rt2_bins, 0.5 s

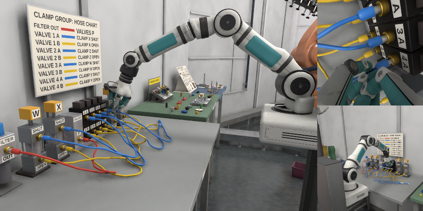R 787 180 130, 37 8 -93, 40 -91 8, 17, tips 0 -7 146, -20 6 93, 17 24 146, 3 13 146, 13 4 124. Base. Camera 160 1069 393, 40 -89 -22, -91 -41 1

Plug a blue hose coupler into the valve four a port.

0 128 128 128 128 128 128 213 128 118 130 128 128 128 128 128 128 108 140 138 128 128 128 128 128 128
